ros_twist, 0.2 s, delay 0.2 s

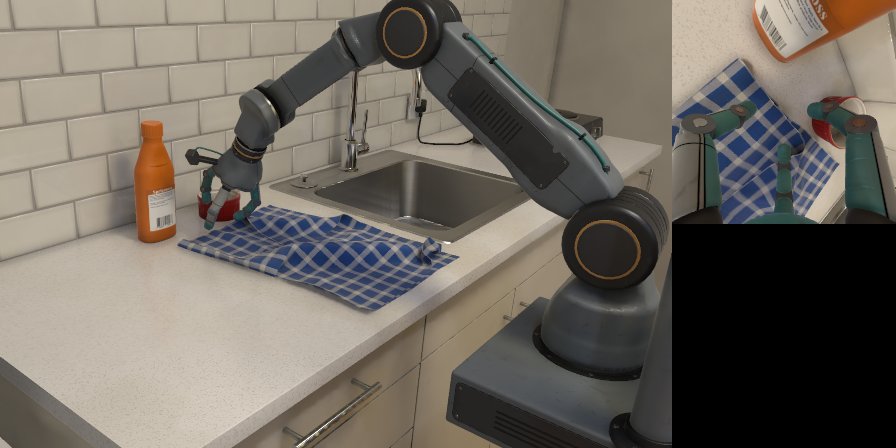R 770 62 964, 49 1 -87, 40 -89 21, 65, tips 0 -44 147, 34 19 147, -34 20 147. Camera -139 882 1412, 56 -74 -36, -78 -62 5

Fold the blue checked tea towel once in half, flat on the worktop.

twist: {linear: {x: -0.173, y: 0.059, z: 0.025}, angular: {x: 0.37, y: 0.56, z: -0.28}}
gripper: {position: 0.101}
thumb: {thumb_x: 0.000, thumb_y: 0.000, thumb_z: 0.000}
index: {index_x: 0.000, index_y: 0.000, index_z: 0.000}
middle: {middle_x: 0.000, middle_y: 0.000, middle_z: 0.000}
